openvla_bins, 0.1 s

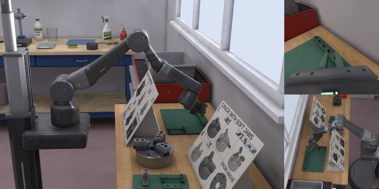R 321 91 1913, 44 30 85, 84 19 -51, 22. Base. Camera 805, 1 -94 -33

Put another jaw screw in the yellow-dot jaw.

128 129 134 129 127 127 50 128 128 128
